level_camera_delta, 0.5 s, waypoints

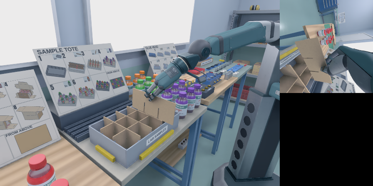R 48 248 584, -50 81 31, -61 -7 -79, 0, tips 16 39 124, 21 52 125, 5 52 124. Base. Camera 412, 1 37 93, 100 -3 0

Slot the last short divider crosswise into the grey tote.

R500501500501500499500t502514495i499490496m499496498 B416495566
